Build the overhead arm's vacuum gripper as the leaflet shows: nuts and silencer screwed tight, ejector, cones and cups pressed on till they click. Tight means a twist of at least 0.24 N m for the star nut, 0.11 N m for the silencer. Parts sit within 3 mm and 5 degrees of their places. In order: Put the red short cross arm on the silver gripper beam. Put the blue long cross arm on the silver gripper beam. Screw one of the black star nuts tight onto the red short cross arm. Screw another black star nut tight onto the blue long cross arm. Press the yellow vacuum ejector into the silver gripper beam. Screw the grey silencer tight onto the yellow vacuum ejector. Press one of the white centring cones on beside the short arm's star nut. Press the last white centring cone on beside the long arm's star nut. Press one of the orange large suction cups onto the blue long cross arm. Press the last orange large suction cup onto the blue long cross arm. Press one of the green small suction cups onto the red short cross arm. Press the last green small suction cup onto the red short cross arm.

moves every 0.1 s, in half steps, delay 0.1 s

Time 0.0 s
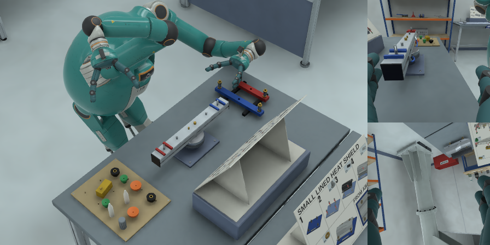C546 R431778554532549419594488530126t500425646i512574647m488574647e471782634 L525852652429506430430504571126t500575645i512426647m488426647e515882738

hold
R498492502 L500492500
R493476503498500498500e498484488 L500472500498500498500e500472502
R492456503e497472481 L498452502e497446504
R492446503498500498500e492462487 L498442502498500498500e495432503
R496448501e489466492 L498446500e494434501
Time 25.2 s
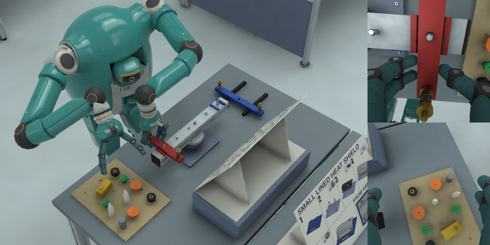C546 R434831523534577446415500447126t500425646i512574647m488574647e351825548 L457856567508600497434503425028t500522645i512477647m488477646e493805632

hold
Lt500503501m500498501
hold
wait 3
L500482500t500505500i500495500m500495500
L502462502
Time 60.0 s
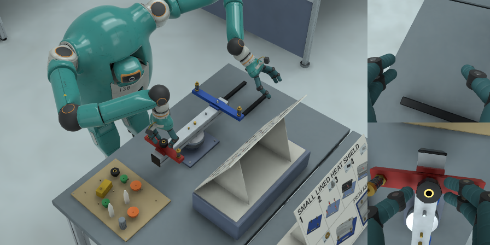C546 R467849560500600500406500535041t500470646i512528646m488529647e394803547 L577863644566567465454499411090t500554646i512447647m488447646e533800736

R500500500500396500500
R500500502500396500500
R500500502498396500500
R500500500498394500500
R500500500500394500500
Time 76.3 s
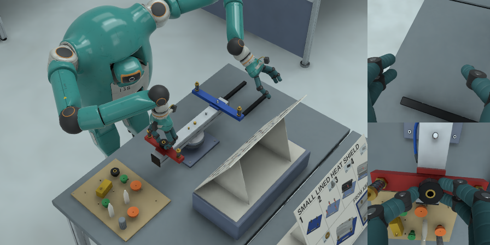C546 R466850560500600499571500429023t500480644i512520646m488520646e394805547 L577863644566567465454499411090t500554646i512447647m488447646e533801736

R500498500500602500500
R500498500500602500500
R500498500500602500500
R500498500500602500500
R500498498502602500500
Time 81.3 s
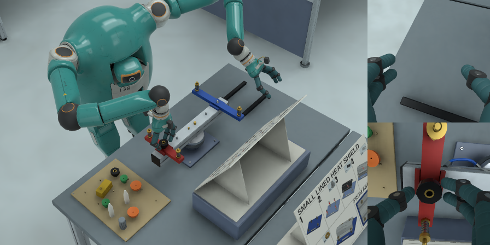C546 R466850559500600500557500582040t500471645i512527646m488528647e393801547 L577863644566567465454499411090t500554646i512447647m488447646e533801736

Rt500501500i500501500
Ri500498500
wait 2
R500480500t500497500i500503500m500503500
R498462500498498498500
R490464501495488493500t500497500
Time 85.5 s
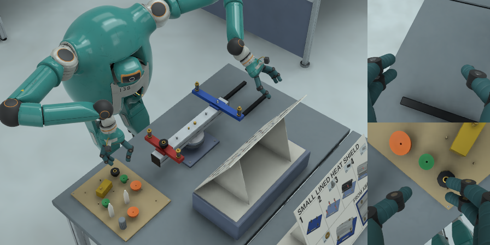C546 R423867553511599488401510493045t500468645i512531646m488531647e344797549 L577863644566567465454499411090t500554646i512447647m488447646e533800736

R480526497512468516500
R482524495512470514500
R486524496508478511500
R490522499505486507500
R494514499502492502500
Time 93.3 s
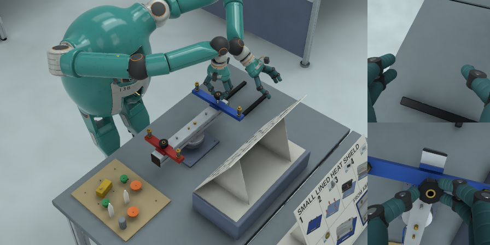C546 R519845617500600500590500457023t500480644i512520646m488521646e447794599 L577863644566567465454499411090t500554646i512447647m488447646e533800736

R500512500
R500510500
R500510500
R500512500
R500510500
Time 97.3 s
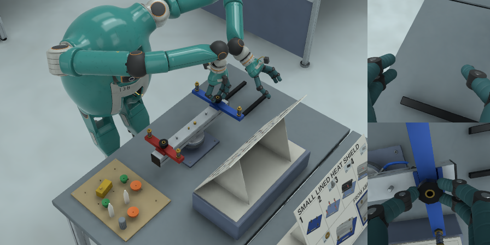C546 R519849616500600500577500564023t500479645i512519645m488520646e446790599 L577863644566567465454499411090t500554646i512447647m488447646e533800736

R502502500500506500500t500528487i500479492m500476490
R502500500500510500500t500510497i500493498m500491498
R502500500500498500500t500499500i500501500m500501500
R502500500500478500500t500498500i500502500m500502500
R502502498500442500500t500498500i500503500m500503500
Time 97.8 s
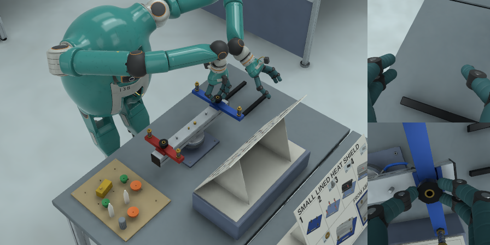C546 R519848617500600500576500565026t500477645i512520646m488521646e446790599 L577863644566567465454499411090t500554646i512447647m488447646e533800736

R502502498500410500500t500497500i500504500m500504500
R500500500500398500500t500495499i500507500m500506500
R500498500500396500500t500494499
R502500500500396500500t500496500i500504501
R502502500500396500500t500499501
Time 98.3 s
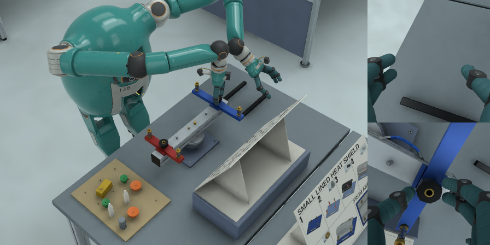C546 R519848616500600499501501600039t500471645i512527646m488527646e447791599 L577863644566567465454499411090t500554646i512447647m488447646e533800736

R502502500500396500500
R500500500500396500500
R500500502500396500500
R500500500500396500500
R502500502500396500500
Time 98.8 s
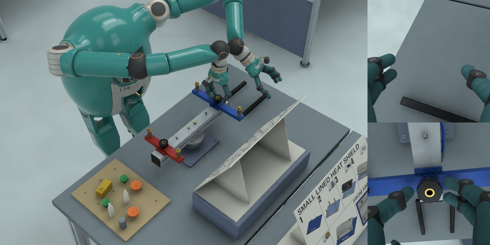C546 R519848616500600499417500555040t500471646i512528647m488528646e447793599 L577863644566567465454499411090t500554646i512447647m488447646e533800736

R502500502500396500500
R500500502500396500500
R500502500500396500500
R500502500500396500500
R500500502500396500500
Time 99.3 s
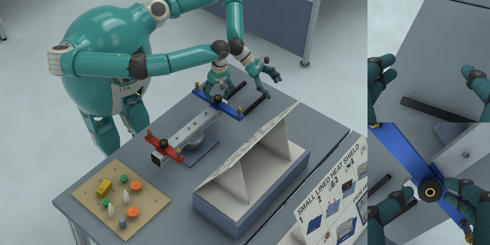C546 R519849617500600499408499460040t500471646i512528647m488528646e447794600 L577863644566567465454499411090t500554646i512447647m488447646e533800736

R498500502500396500500
R498500500502396500500
R500500498502396500500
R500500500500394500500
R500500502500394500500
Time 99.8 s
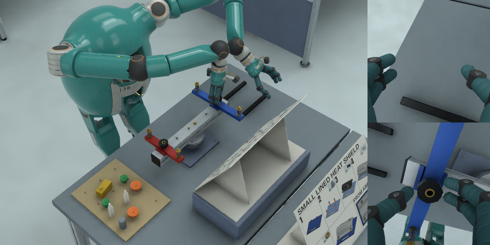C546 R519849617499600500484500401040t500471646i512528647m488528646e447795599 L577863644566567465454499411090t500554646i512447647m488447646e533800736

R498500500500396500500
R498500500500396500500
R498500498500396500500
R500500500500396500500
R500500500502398500500t500505500i500496500m500497501
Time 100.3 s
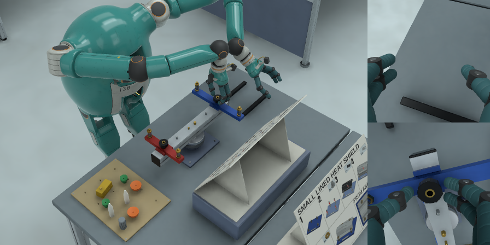C546 R519848617500600499574500433040t500471646i512528647m488528646e447795599 L577863644566567465454499411090t500554646i512447647m488447646e533800736

R500500500502408500500t500513500i500488500m500489501
R500500498500420500500t500513500i500488500m500489500
R498500498500446500500t500508500i500488500m500487500
R500502498500476500500t500511495i500494497m500494497
R500502498500502500500t500525487i500483492m500482492
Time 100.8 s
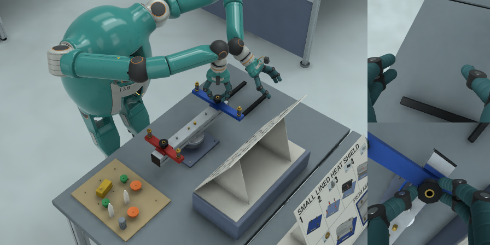C546 R519848617500600500600500496026t500478647i512520648m488521648e447795598 L577863644566567465454499411090t500554646i512447647m488447646e533800736

R500502498500524500500t500537477i500474486m500473486
R500500498500558500500t500537478i500473487m500472487
R502498498498588500500t500538478i500472487m500470486
R502498498498602500500
R502498498500606500500
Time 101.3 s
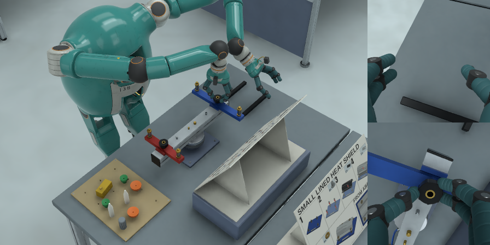C546 R519849617500600499587500450023t500480645i512519646m488521646e447795598 L577863644566567465454499411090t500554646i512447647m488447646e533800736

R502498498500606500500
R500498498500604500500
R500498498500604500500
R500498498500604500500
R500498500500604500500
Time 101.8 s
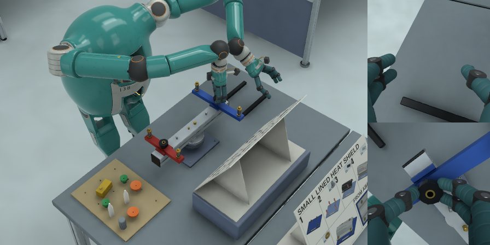C546 R519849617500600499506499400023t500480645i512519646m488521646e447794599 L577863644566567465454499411090t500554646i512447647m488447646e533800736

R500498500500604500500
R500500500500604500500
R498500500500604500500
R498498500500602500500
R500500500500602502500
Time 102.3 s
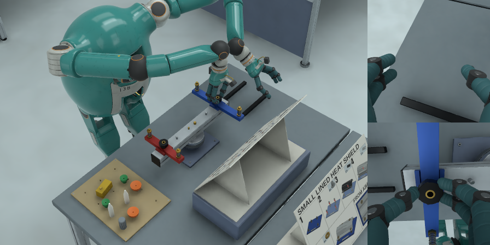C546 R520849617500600499420500440023t500480645i512519646m488521646e447794599 L577863644566567465454499411090t500554646i512447647m488447646e533800736

R500500502500604500500
R498498502500604500500
R500500502500602500500
R500500502500602500500
R500500502500602500500
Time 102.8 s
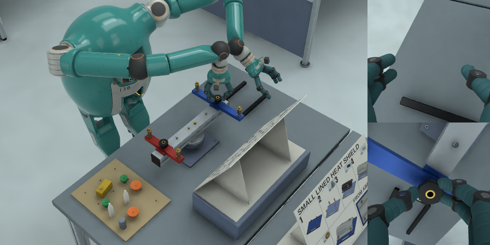C546 R519849616499600499406500533023t500480645i512519646m488521646e447793600 L577863644566567465454499411090t500554646i512447647m488447646e533800736

R500500502500604500500
R499500504500604500500
R501500504500602500500
R502500502498602500500
R502500502498602500500
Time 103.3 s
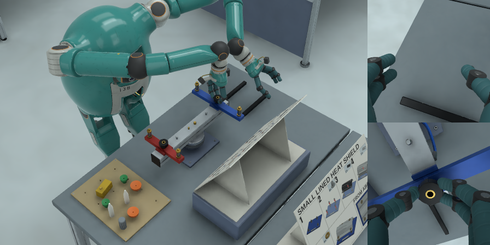C546 R519849616499600500475500597023t500480645i512519646m488521646e447791600 L577863644566567465454500411090t500554646i512447647m488447646e533800736

R502500502500604500500
R502500502500604498500
R502500502498602498500
R502500502500596500500
R504500501500560500500
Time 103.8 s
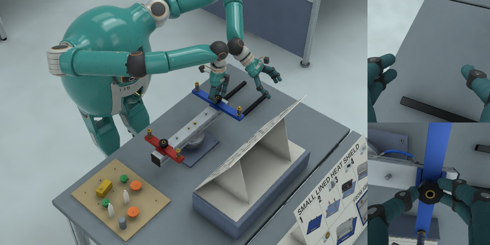C546 R518849616500600499566501575023t500480645i512519646m488521646e446789599 L577863644566567465454500411090t500554646i512447647m488447646e533800736

R504500501500520500500
hold
hold
R502500500500506500500t500520492i500485495m500484495
R502500500500510500500t500501500i500499500m500499500
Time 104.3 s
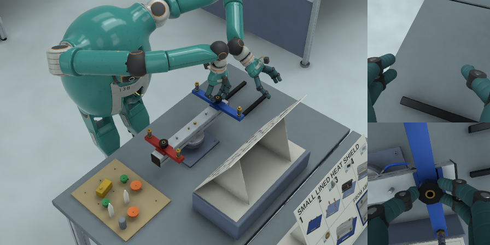C546 R518849617499600500579501562023t500480645i512519646m488521646e446789600 L577863644566567465454499411090t500554646i512447647m488447646e533800736

R504500499500498500500t500498500i500501500m500501500
R502500498500476500500t500498500i500503500m500503500
R502500498500440500500t500498500i500504500m500504500
R502500498500410500500t500495500i500507500m500507500
R500500500500398500500t500494499i500506500m500505500
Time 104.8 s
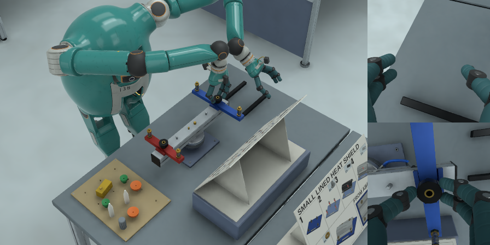C546 R519849616499600500558501581031t500475646i512523646m488524647e447790600 L577863644566567465454499411090t500554646i512447647m488447646e533800736

R500500500500396500500
R502500500500396500500t500498500
R502500500500396500500
R500500500502396500500
R500502500502396500500
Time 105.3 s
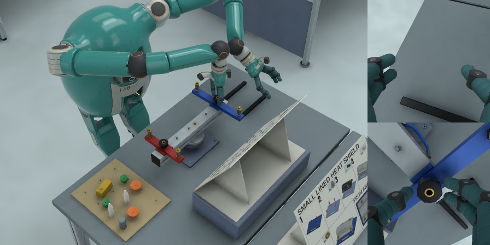C546 R519849616499600499464500593041t500470645i512528646m488528647e447792600 L577863644566567465454499411090t500554646i512447647m488447646e533800736

R502502500500394500500
R502500502500394498500
R500498502500396498500
R500500500500396500500
R500500500500396500500
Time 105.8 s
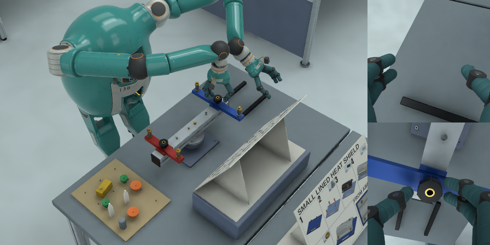C546 R519849617500600499402500520041t500470646i512528646m488528647e447793600 L577863644566567465454499411090t500554646i512447647m488447646e533800736

R500500502500396500500
R500500500500396500500
R500500502500394500500
R500500500500394500500
R500500500500396500500
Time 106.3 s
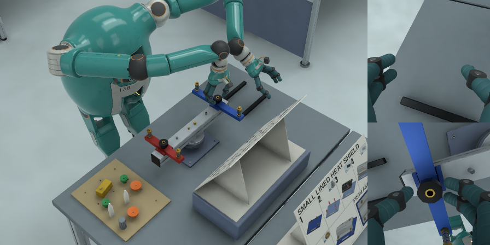C546 R519849617500600499430499428041t500470646i512528646m488528647e447794600 L577863644566567465454499411090t500554646i512447647m488447646e533800736

R498500500502396500500
R498500502502396500500
R500500500500396500500
R500500500500396500500
R500500500500396500500
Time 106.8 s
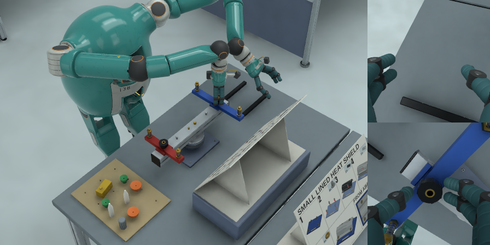C546 R519849617499600499522499403041t500470646i512528646m488528647e447795599 L577863644566567465454499411090t500554646i512447647m488447646e533800736

R498500500500394500500
R498500500500394500500
R498500498502398500500t500504500i500496500m500496500
R500500498502406500500t500512500i500488500m500488500
R500500498500420500500t500512500m500488500
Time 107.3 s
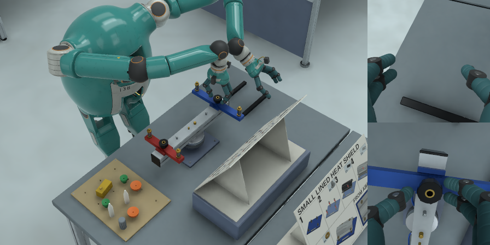C546 R519849617499600500593500464037t500472646i512527646m488527647e447795598 L577863644566567465454499411090t500554646i512447647m488447646e533800736

R500500500500448500500t500512500i500488500m500488500
R500500500500476500500t500509496i500495497m500494497
R500502500500500500500t500524488i500484492m500483492
R500502500500522500500t500536478i500473486m500473486
R500500500500558500500t500536478m500472486
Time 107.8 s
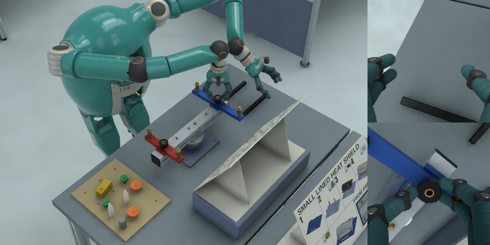C546 R519849617499600499600501492024t500479645i512520646m488520646e447796598 L577863644566567465454499411090t500554646i512447647m488447646e533800736

R502498500500588500500t500537478i500471487m500470486
R502498500500600500500t500536479
R502498500498604500500
R502498500498604500500
R502498500500604500500
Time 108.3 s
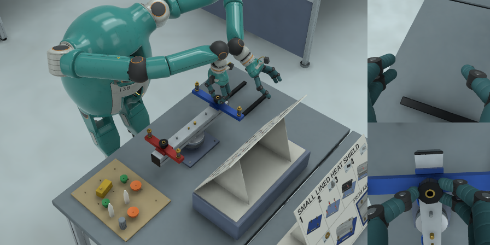C546 R519849617500600499560499420023t500480645i512520646m488520646e447795599 L577863644566567465454499411090t500554646i512447647m488447646e533800736

R502498500500604500500
R502498500500602500500
R502498500500602500500
R500498498500604500500
R500498500500604500500
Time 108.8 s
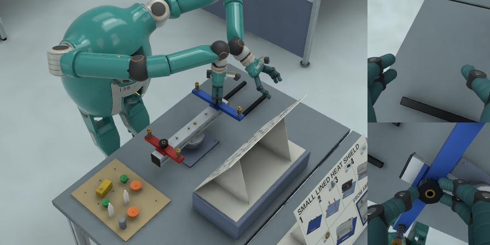C546 R519849617499600499467499406023t500480645i512520646m488520646e447794599 L577863644566567465454499411090t500554646i512447647m488447646e533800736

R500498500500602500500
R500498500500602500500
R500498500500604500500
R500500500500604500500
R500500500500602500500
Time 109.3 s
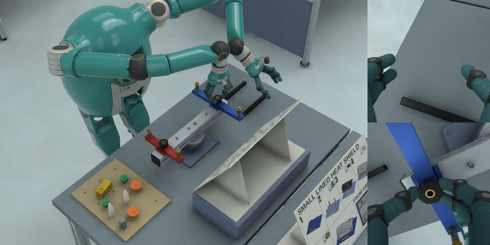C546 R519849617500600500403499476023t500480645i512520646m488520646e447793600 L577863644566567465454499411090t500554646i512447647m488447646e533800736

R500498500500602500500
R500498500500604500500
R500500500498604500500
R500500500498602500500
R500498502500602500500
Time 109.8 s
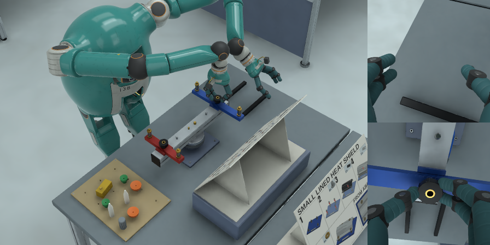C546 R519849616500600499426500567023t500480645i512520646m488520646e447792600 L577863644566567465454499411090t500554646i512447647m488447646e533800736

R500500502500604500500
R500500502500604500500
R500500502500602500500e500502498
R500500502500602500500
R500500502500604500500
